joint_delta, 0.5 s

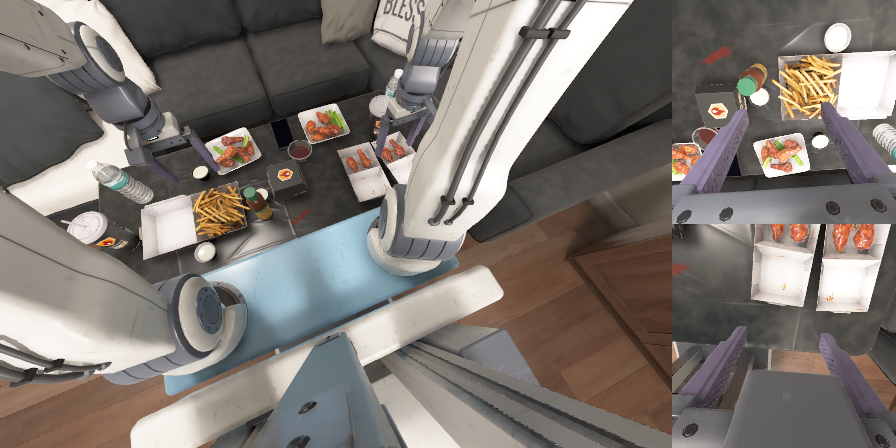R joints 28 9 138 0 32 -28, 522 -314 277, 0 0 -100, 0 -100 0, 80. L joints -4 11 125 0 43 4, 605 163 315, 0 0 -100, 0 100 0, 80. Torso joints 580. Camera 212 -21 745, 33 -14 -93, -38 -92 0

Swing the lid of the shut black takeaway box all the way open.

R475524482535494430496 L508538472550515595500
